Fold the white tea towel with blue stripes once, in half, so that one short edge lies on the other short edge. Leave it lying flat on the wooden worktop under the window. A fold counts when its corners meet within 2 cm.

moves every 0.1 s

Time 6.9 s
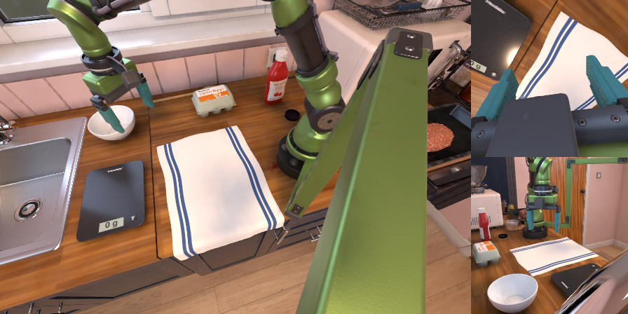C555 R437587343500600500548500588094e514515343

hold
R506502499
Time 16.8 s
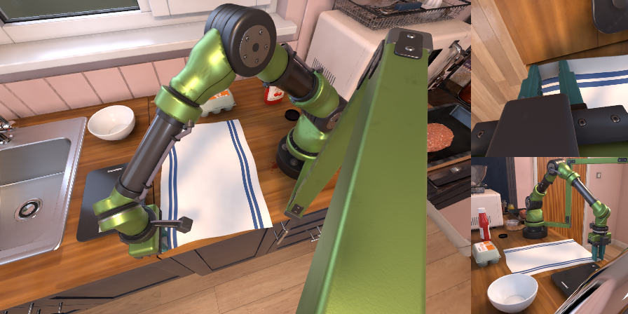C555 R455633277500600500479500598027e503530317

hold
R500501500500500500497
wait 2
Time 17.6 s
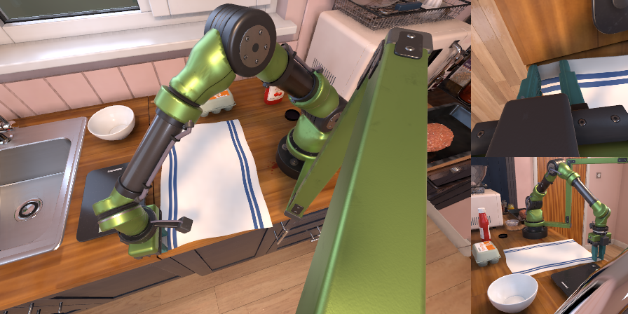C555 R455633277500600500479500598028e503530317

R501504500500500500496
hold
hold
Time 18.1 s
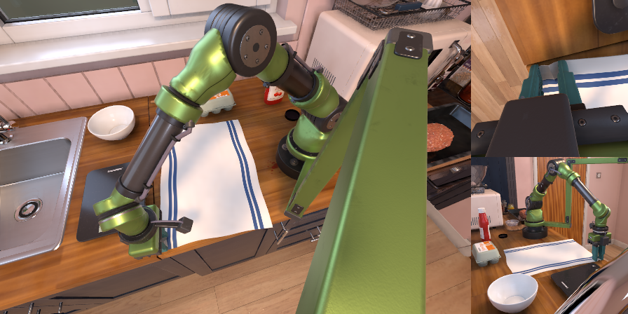C555 R455634277500600500479500598024e503530317

hold
R501504501500500500497
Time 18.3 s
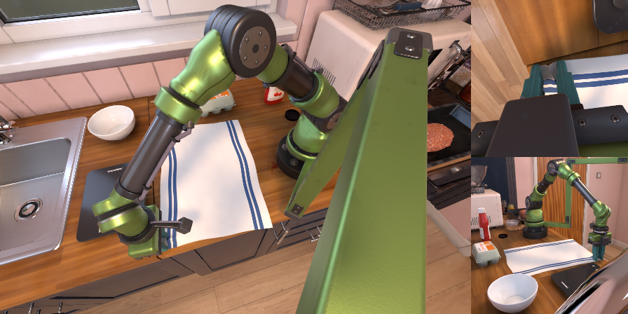C555 R455633277500600500479500598021e503530317

hold
hold
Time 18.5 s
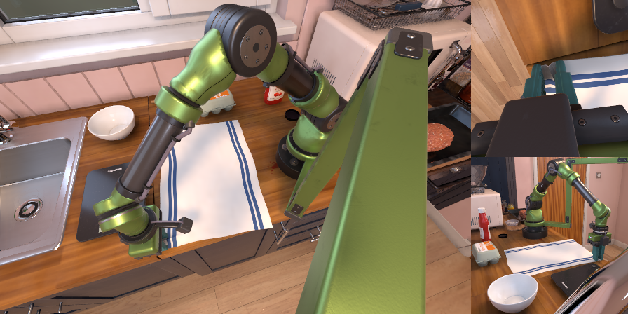C555 R455634277500600500479500598018e503530317

hold
R500504501500500499496
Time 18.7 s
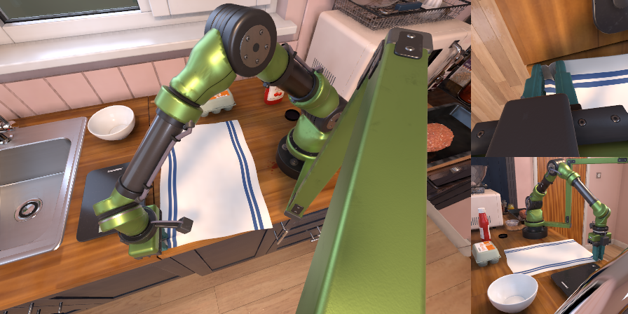C555 R455634277500600500479500598015e503530317

R500504502
R500504503501500500496
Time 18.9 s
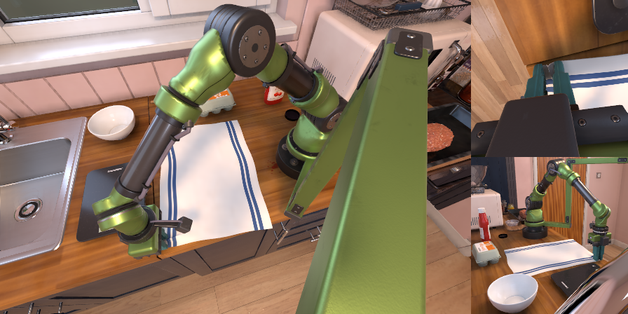C555 R455634277500600500480500598011e503530317

R500504504
R500504504500500500497
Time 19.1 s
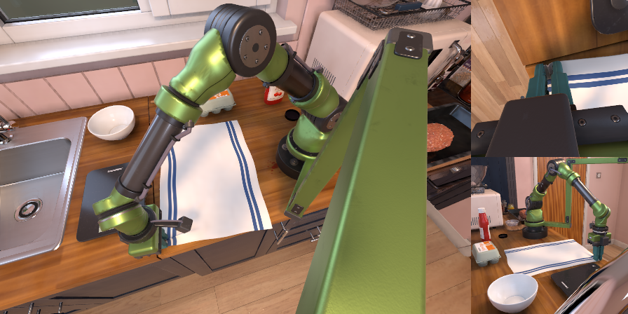C555 R454634278500600500479500598006e503530317

R500504504
R500504504501500500495
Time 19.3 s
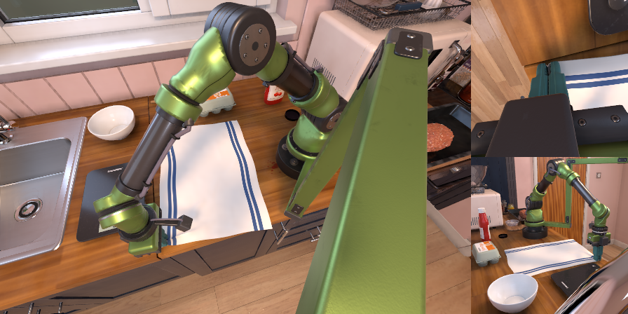C555 R454634278500600500479500598003e503529318

R500505505
hold
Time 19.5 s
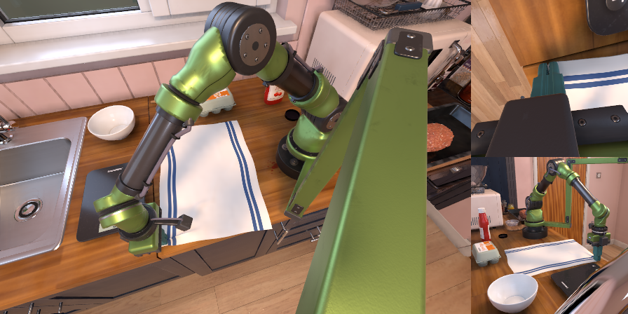C555 R454634279499600500479500598002e503529318

hold
R501504503
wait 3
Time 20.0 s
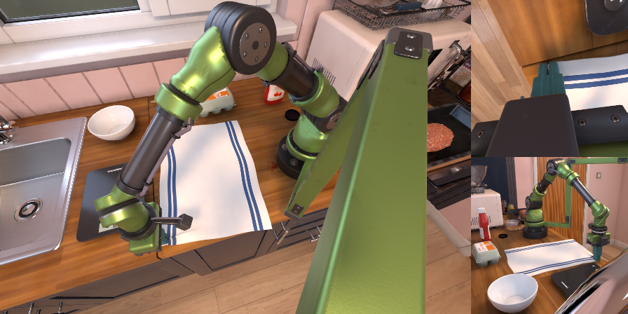C555 R454634279499600500479500598002e503529318

R500493505
R499484510
